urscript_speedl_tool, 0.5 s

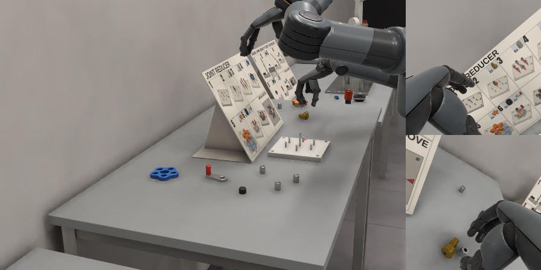R 376 488 1884, 0 100 1, -66 -1 75, 33, tips 16 22 123, 26 71 124, 6 72 125, -13 40 67. L 178 239 1525, 0 100 0, 91 0 -40, 96, tips 17 13 122, 29 -106 123, 6 -107 125, -18 -107 121. Camera 1373, -1 31 95, 100 3 0

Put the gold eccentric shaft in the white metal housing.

speedl(in_tool([-0.010, -0.001, 0.021, 0.00, -0.01, 0.16]), a=5) # right
rq_move(167) # right
set_thumb([0.000, 0.000, 0.000]) # right
set_index([0.000, 0.000, 0.000]) # right
set_middle([0.000, 0.000, 0.000]) # right
set_ring([0.000, 0.000, 0.000]) # right
speedl(in_tool([0.000, 0.000, 0.000, 0.00, 0.00, 0.00]), a=5) # left
rq_move(0) # left
set_thumb([0.000, 0.000, 0.000]) # left
set_index([0.000, 0.000, 0.000]) # left
set_middle([0.000, 0.000, 0.000]) # left
set_ring([0.000, 0.000, 0.000]) # left
